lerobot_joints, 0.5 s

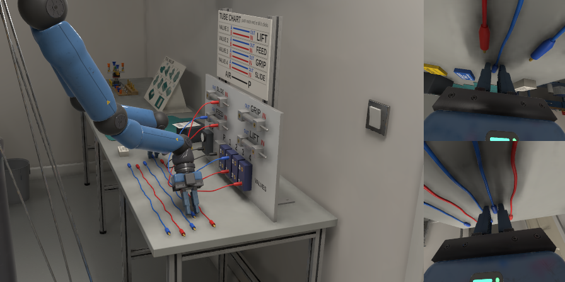R joints -28 24 45 -30 -88 125, 489 -126 18, 0 -57 -82, 100 -1 0, 18. L joints 13 15 58 -37 -68 89, 499 439 18, 2 57 -82, -100 1 -1, 18. Torso joints 821. Base. Camera 29 -1515 734, 34 89 -31, 94 -35 2
{"right_j1.pos": -28.0, "right_j2.pos": 24.1, "right_j3.pos": 44.9, "right_j4.pos": -30.4, "right_j5.pos": -87.8, "right_j6.pos": 125.0, "right_grip.pos": 20, "left_j1.pos": 13.0, "left_j2.pos": 15.5, "left_j3.pos": 58.2, "left_j4.pos": -36.7, "left_j5.pos": -68.4, "left_j6.pos": 88.7, "left_grip.pos": 20, "t1.pos": 820.7, "forward.pos": 0.0, "left.pos": 0.0, "turn_left.pos": 0.0}

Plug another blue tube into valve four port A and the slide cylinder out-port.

{"right_j1.pos": -27.9, "right_j2.pos": 24.3, "right_j3.pos": 44.3, "right_j4.pos": -30.4, "right_j5.pos": -87.5, "right_j6.pos": 125.2, "right_grip.pos": 1, "left_j1.pos": 13.0, "left_j2.pos": 15.9, "left_j3.pos": 57.5, "left_j4.pos": -36.6, "left_j5.pos": -68.6, "left_j6.pos": 88.5, "left_grip.pos": 0, "t1.pos": 820.2, "forward.pos": 0.0, "left.pos": 0.0, "turn_left.pos": 0.0}
